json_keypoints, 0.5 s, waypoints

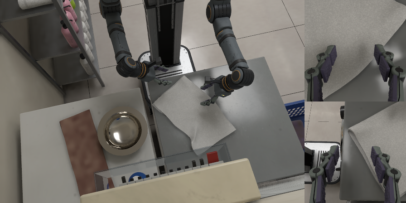R 345 -90 94, 0 70 -71, 100 0 0, 56. L 468 57 69, -13 -51 -85, -96 27 -2, 65. Camera 867 -201 1196, -35 2 -94, 21 98 -6
{"right": {"points": [345.5, -174.8, 179.3, 307.0, -90.4, 94.2, 383.0, -90.2, 93.9]}, "left": {"points": [483.1, 118.2, 171.3, 426.7, 69.1, 68.2, 508.9, 45.8, 69.7]}}

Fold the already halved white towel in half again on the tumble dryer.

{"right": {"points": [331.3, -144.1, 166.3, 292.9, -59.8, 81.1, 368.8, -59.6, 80.8]}, "left": {"points": [332.8, 172.6, 167.5, 293.1, 89.6, 81.6, 368.7, 88.7, 80.8]}}
